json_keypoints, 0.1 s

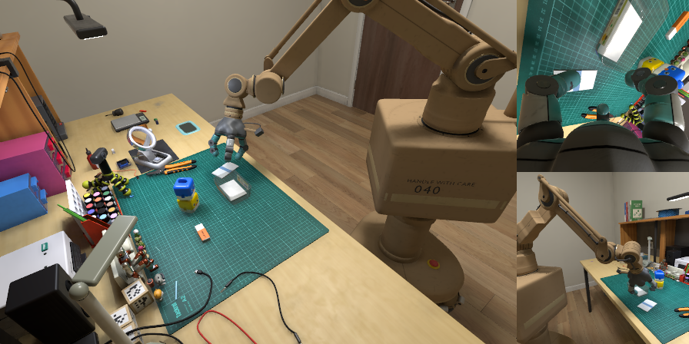R 156 -678 831, 45 -15 -88, 64 -64 44, 67, tips 0 -44 119, 38 22 120, -38 22 119. Camera 881 -394 1327, -77 -20 -60, -19 98 -7
{"arm": {"points": [102.6, -659.5, 936.6, 128.9, -650.3, 812.1, 184.1, -705.3, 849.8], "thumb": [0.0, -44.0, 119.5], "index": [37.9, 21.9, 119.5], "middle": [-37.5, 21.7, 119.3]}}

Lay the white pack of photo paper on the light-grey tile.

{"arm": {"points": [79.6, -660.2, 926.6, 121.9, -649.2, 806.6, 155.9, -720.3, 843.7], "thumb": [0.0, -44.2, 119.5], "index": [38.4, 21.7, 119.6], "middle": [-37.7, 21.9, 119.4]}}
